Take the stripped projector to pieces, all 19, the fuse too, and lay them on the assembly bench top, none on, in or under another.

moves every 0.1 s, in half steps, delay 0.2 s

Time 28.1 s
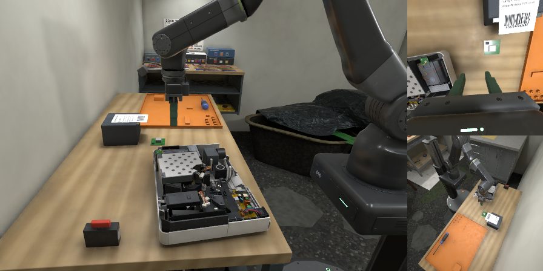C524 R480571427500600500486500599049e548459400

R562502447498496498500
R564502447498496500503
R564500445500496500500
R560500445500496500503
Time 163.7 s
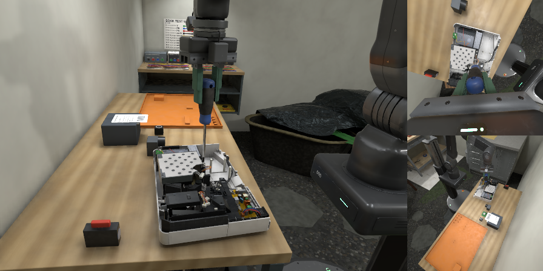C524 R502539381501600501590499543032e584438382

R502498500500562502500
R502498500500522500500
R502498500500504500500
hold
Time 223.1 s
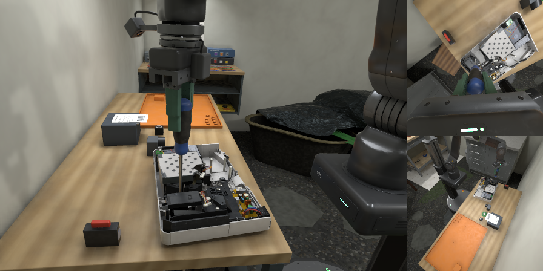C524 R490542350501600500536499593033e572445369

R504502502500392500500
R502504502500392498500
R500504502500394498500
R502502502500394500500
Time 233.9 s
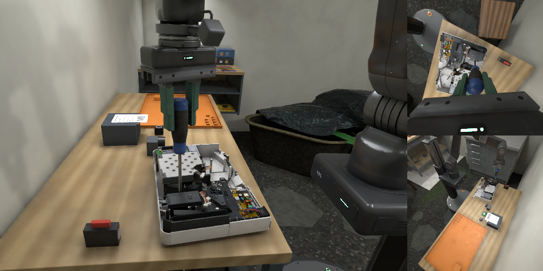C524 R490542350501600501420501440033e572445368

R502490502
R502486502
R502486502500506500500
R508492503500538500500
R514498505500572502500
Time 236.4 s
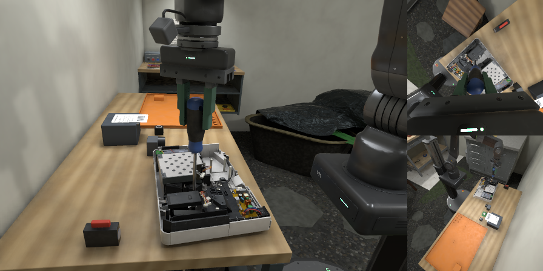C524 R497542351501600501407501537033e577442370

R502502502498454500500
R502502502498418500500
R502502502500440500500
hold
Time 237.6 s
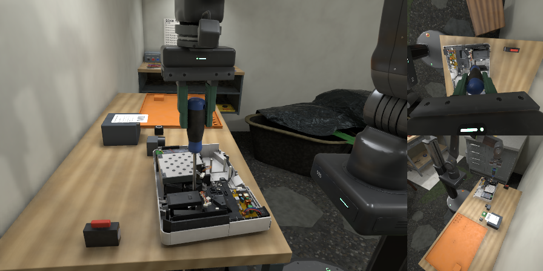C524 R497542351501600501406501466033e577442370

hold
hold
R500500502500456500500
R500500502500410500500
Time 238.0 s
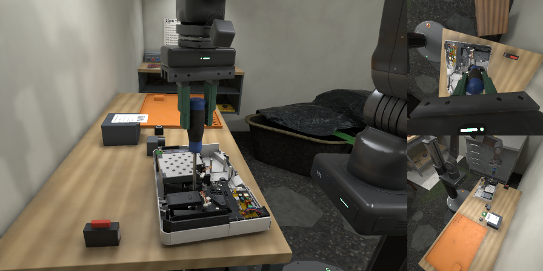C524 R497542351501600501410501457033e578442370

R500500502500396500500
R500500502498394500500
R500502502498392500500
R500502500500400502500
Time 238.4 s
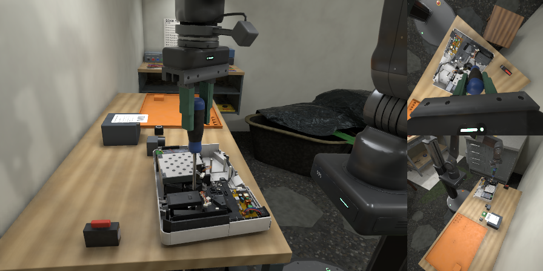C524 R497542351501600501444501417033e577442370

R502502500500438502500
hold
hold
hold
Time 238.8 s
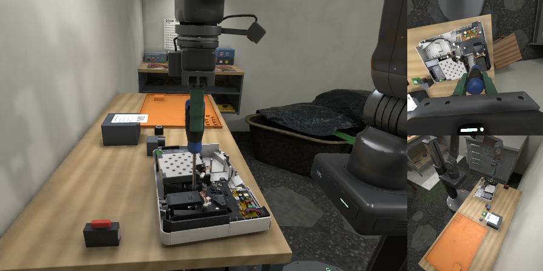C524 R497542351501600501508501400033e577442370

R500496502
R502492502
R502488502
R502488500
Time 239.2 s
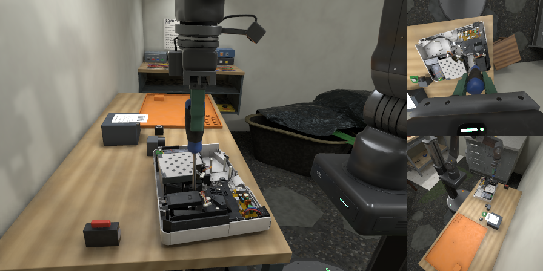C524 R497542351501600501509501400033e577442370

R502488500
R502486502
R502474504
R502464502
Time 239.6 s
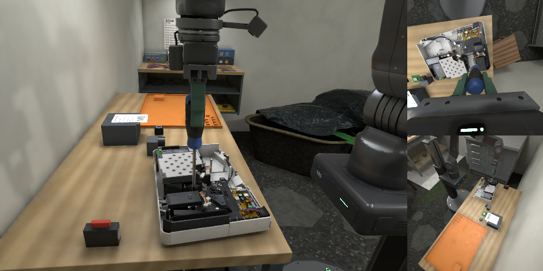C524 R497539351501600501509501400033e578442371

R502458502
R504458506500502500500
R504472524500514500500
R501488544500526502500
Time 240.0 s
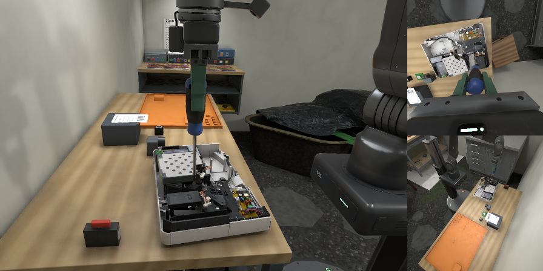C524 R497532352501600501509501400033e581441372

R500496554502532502500
R500494556502534502500
R500494554502534502500
R500496552502534504500
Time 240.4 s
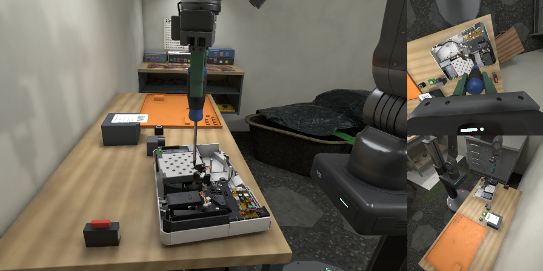C524 R497529361500600501489501401033e583439375

R502496552502534504500
R502496554502534502500
R500494552502534502500
R496494552502534502500
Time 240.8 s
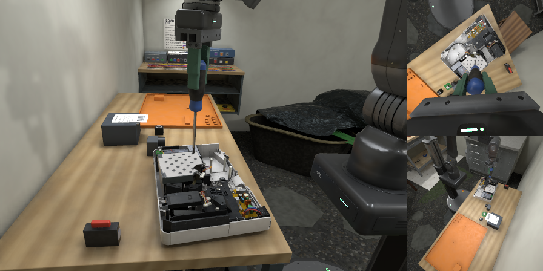C524 R497529372498600503463502407033e584438379

R498496552502534502500
R500498552502534502500
R500496552502532502500
R500494552502532502500
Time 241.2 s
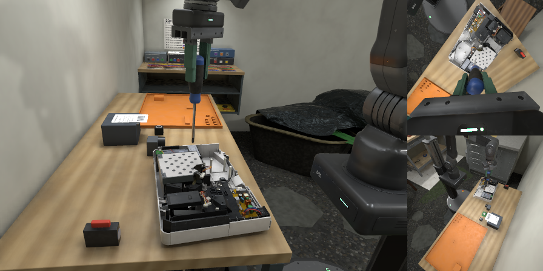C524 R496528383498600504443502418033e584438382

R498494552502534502500
R498494552502534504500
R498494552502534504500
R500494552502534502500
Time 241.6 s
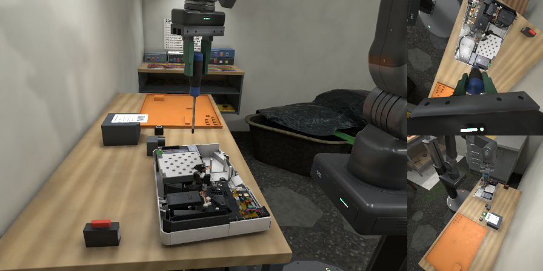C524 R495527396498600506422502438033e584438385

R502496550502534502500
R502498550502534502500
R500496552502532502500
R500496554502532502500
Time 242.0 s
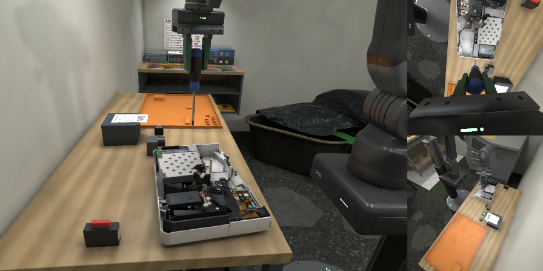C524 R495527407498600508408501460033e583439388

R501500562508524503500
R503502570514514503500
R506502572516510501500
R505502570516510501500
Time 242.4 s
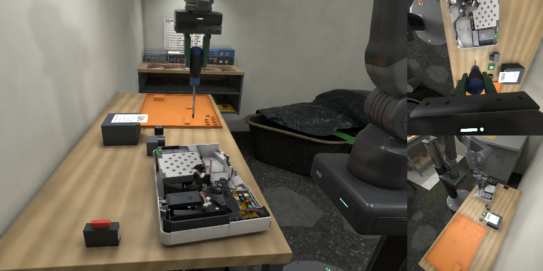C524 R494527420498599512402501480033e581439391

R504504572516510501500
R504506572516508501500
R502508572516508501500
R501506570516510501500
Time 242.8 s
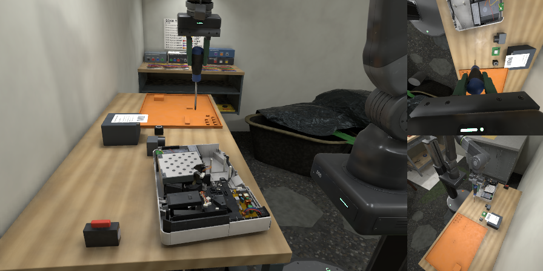C524 R495528436499597524401502487033e578440394

R502506572516510501500
R504506574516510501500
R502508574516510503500
R500508572516510503500
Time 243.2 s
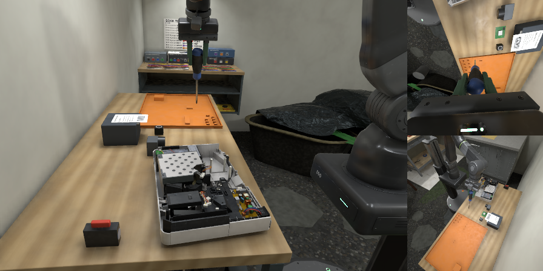C524 R494530452501594535400503495033e574442398

R499508570516510501500
R499506570516510501500
R500508574516510501500
R500510574516508501500
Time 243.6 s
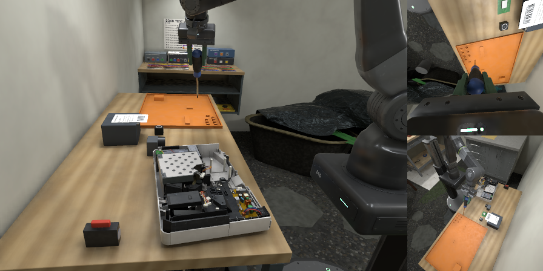C524 R494532467503590544400502502033e569445403

R500510574516508501500
R502512572516508503500
R507520570518502501500
R513528569518496501500
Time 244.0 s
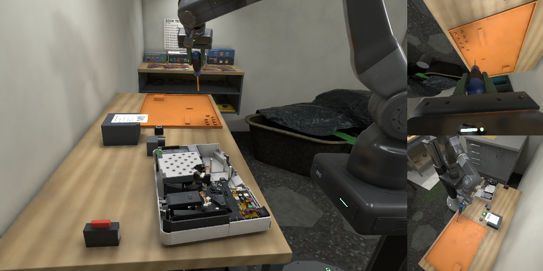C524 R493534483506584554400501509033e563450409

R517532569518492501500
R519534567518492501500
R519536567518492501500
R520536571520492500500
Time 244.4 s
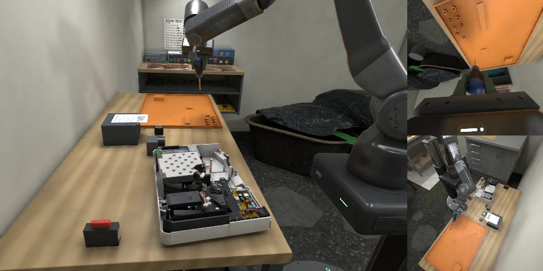C524 R496541501504575566400499507033e560454417

R520536571520490500500
R519536569518490501500
R521534569518492501500
R521536569518492499500
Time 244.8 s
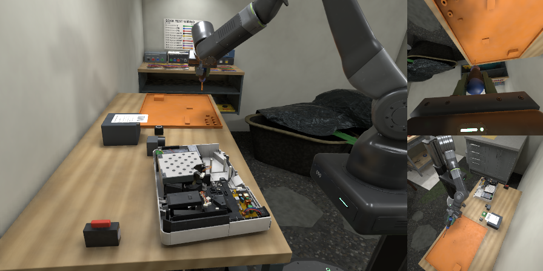C524 R499549515500567575400499502033e558458426

R520536571518492499500
R520536573518492501500
R518536577518490501500
R516536573518490501500
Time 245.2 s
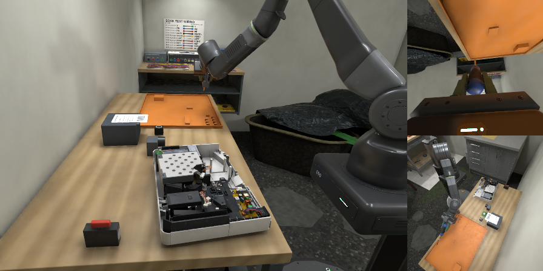C524 R503558533496555583400500495033e557466438

R510530547
R503520518
R500514504
R498516504
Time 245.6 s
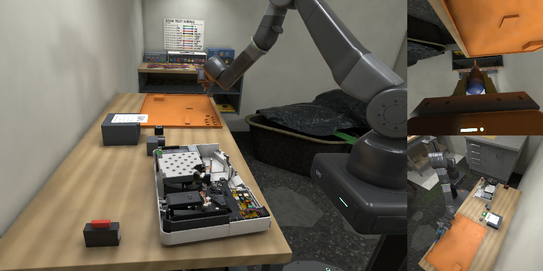C524 R505566546491547588401500490033e559474451

R498516506
R500516504
R500518504
R500516504
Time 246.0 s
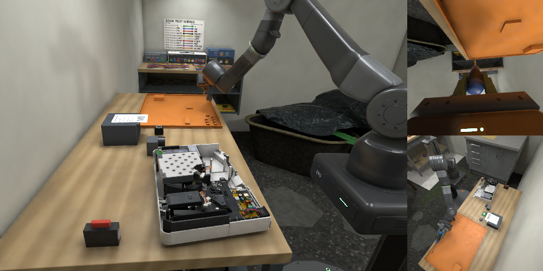C524 R504570548491547588401500490033e557478453

R502510502
hold
hold
hold
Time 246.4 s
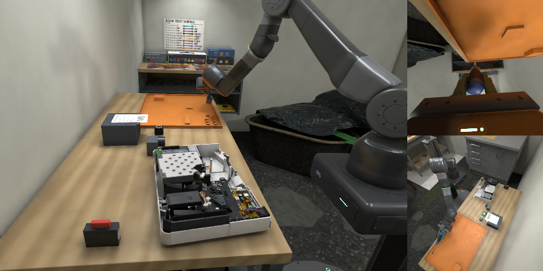C524 R504574549491547588401500490033e557480455

hold
hold
R500496496
R500496496502500500500
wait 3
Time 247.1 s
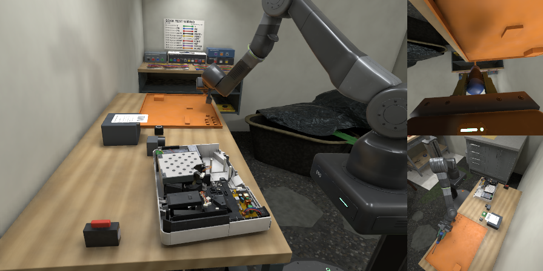C524 R504573548491547588401500490033e556480455

R500502498
R496510496
R496514496500500502500
R496512496
hold
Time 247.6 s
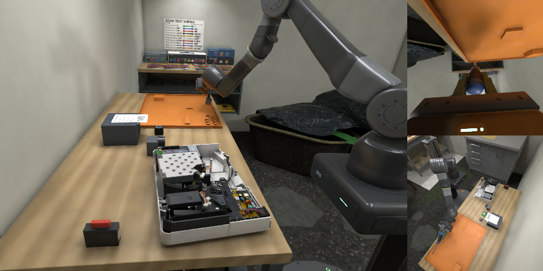C524 R504575548491547588401501490033e556482455

R502500498500498500500
hold
hold
R500498498500500500508
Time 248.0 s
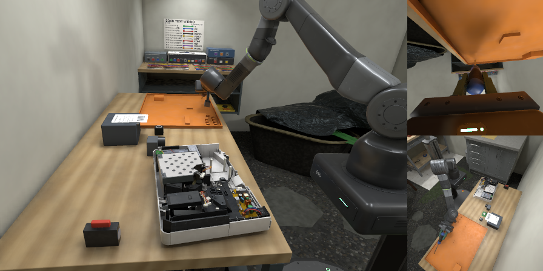C524 R503577548490547588401500489033e555483455

hold
R502500496
R504504496
R504508494
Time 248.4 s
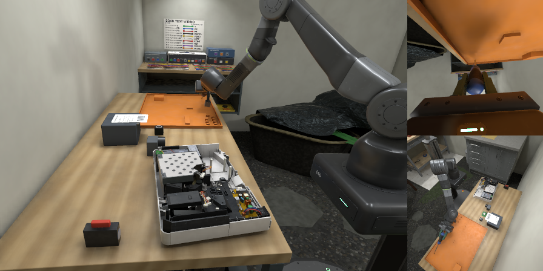C524 R503577548490547588401500489033e555483455

R503512492
R503514490
R503516490
R503516490
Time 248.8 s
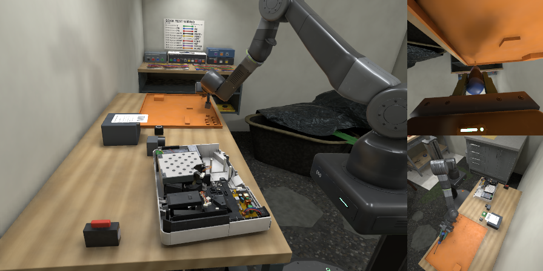C524 R503579547490546588401500489034e555484456

R503518492
R501520492
R502522494
R501520492
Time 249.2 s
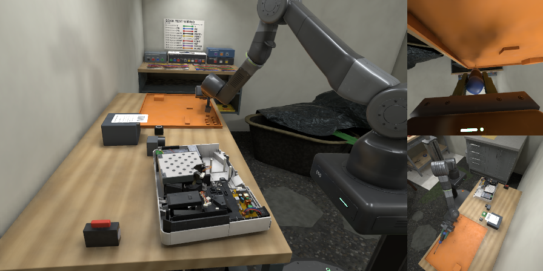C524 R503582545490547588401500489034e554485456

R503518492
R504516494
R506516496
R504514496
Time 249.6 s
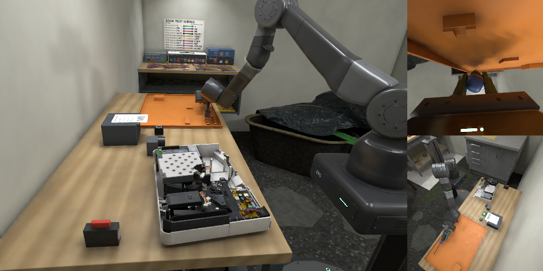C524 R503588544490547588401500489033e552488457

R502512496
R502506498
hold
hold
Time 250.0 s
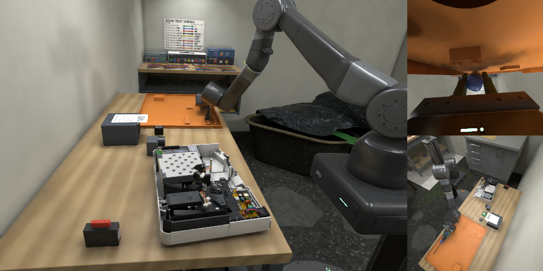C524 R503591543490547588401500489033e552491458

hold
R502498498500500500515
R502498498500500500504
R502498498500500500508
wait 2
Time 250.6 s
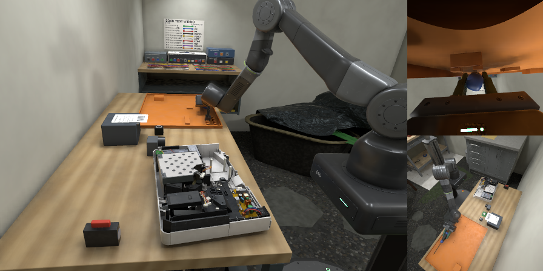C524 R504592543490547588401500489033e552491459

hold
R502496498500500500506
R502494498
R502494498
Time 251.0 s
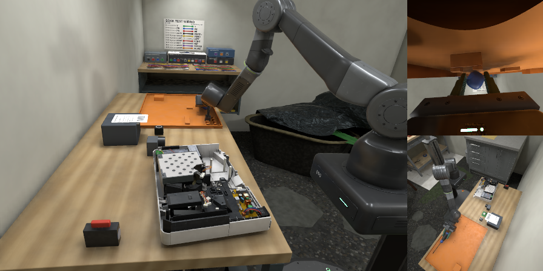C524 R504592543490547588401500489040e552491459

R502494498
R502494496
hold
R502496498500500500505
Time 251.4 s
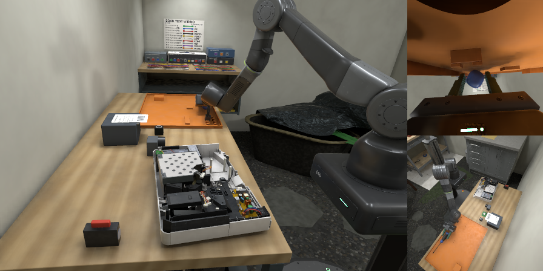C524 R504591543490547588401500489047e552490458

hold
hold
hold
R502498500500500502497
hold
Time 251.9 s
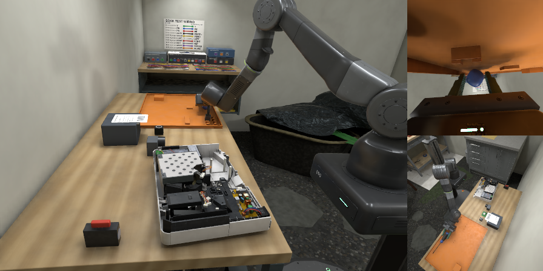C524 R504591543490547588401500489051e552490458

R502498498
hold
hold
hold
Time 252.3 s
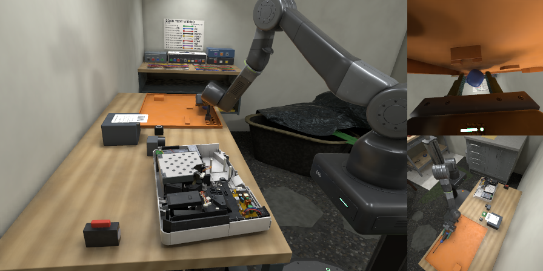C524 R504591543490547588401499489048e552490458

R503474490
R502450478500502500500
R503432464498504500500
R504430452496506502500
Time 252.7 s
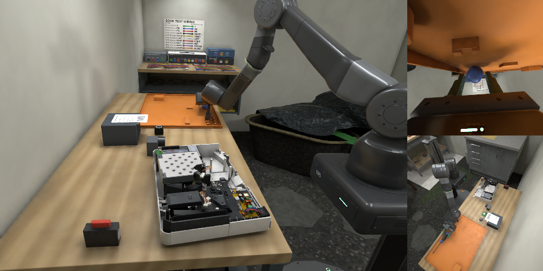C524 R504587542490547588401499489048e552488457

R505436437491514509500
R506446425485522511497
R505456415481526514507
R509462409481526514504
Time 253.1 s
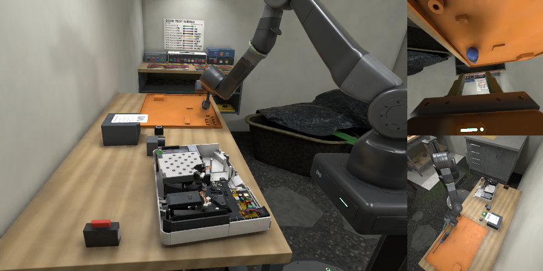C524 R504574530495552586400495497048e554475447

R511468409481526512500
R511474411481528512490
R509482409481528514500
R509490405479526514500
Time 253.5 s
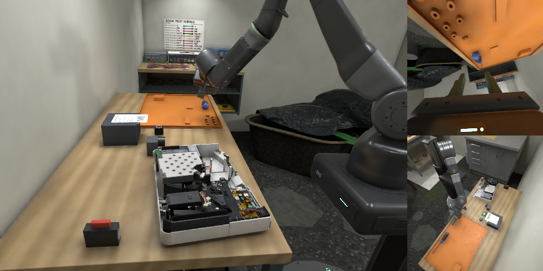C524 R506566511504563577402486517045e554464431

R507496407479526514497
R505500409481526512494
R503504408481526512500
R505504403481526514496
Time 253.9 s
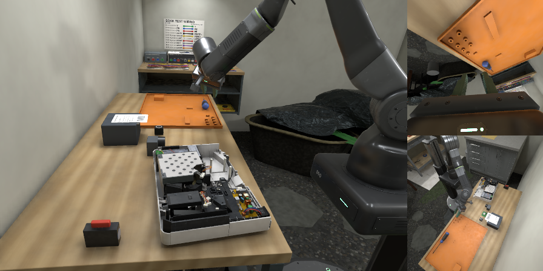C524 R507564491511575566410480538032e555458419

R506502401481528514500
R508502401479528514497
R502502402479526514500
R500502402481526514497
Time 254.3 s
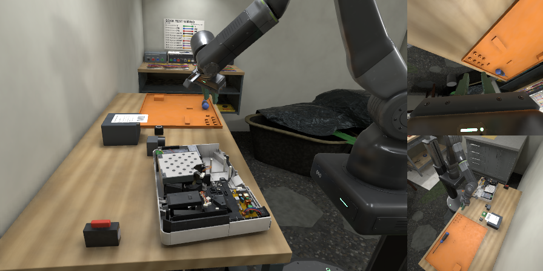C524 R508565470515584552421478558025e557453409

R501500404481526514500
R503502406479526514496
R504502401479526514500
R504504399479526512500
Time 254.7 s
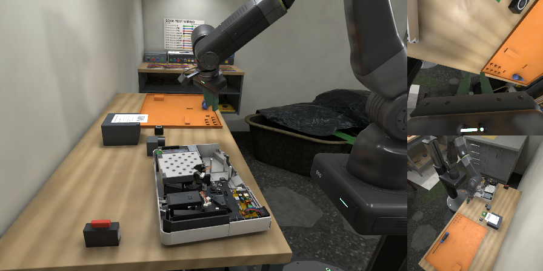C524 R508565449514592536436480574018e561450401

R504504399481526512500
R503504404481526514500
R503500404479526514500
R502498402479526514500
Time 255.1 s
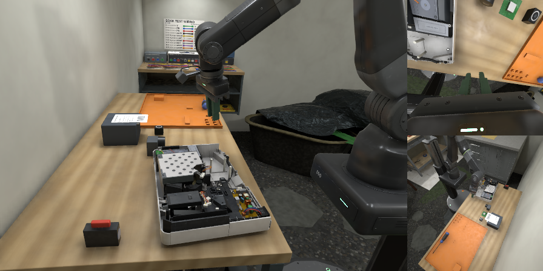C524 R509566430511597522451486586018e565446395

R502498402479526514500
R503498404481524514500
R502498402487516509500
R502500398494508504500
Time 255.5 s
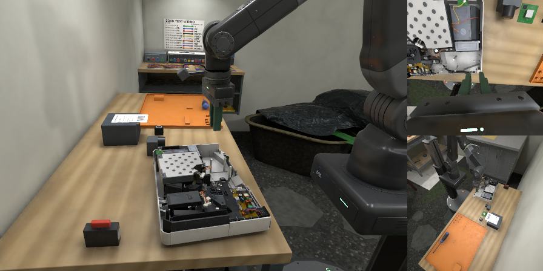C524 R510566407503600505472496596018e571443389

R502500398
R500498402
R503498404498500500500
R505502405
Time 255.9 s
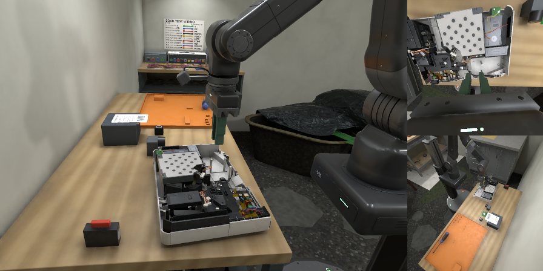C524 R510566384500600501477499597018e575442381

R504518417
R501536434
R499548462
R501550486
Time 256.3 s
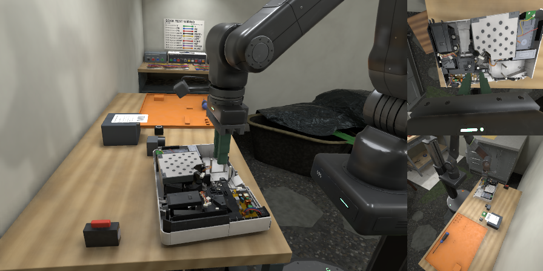C524 R511568367500600501477499597018e575443373

R504542500
R504532502
R502516502
hold
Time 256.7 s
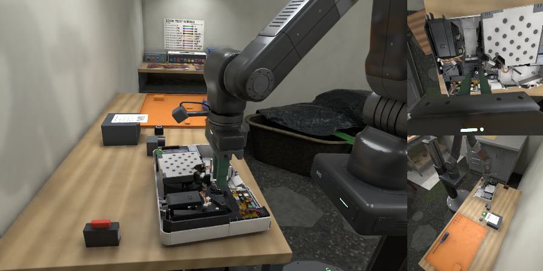C524 R511579362500600500477500597018e568447368

hold
hold
hold
R502500504
hold
